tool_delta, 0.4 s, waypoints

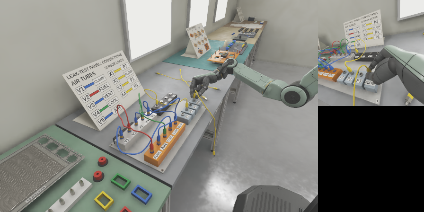R 189 481 839, -41 62 -67, -86 -1 52, 0, tips 21 42 148, 22 67 150, 9 54 75, -14 52 67. Base. Camera 1410, -1 55 84, 100 2 0

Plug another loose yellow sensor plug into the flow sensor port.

R500500500501500501501t505525490i505475489m500500501r500500500 B500500500
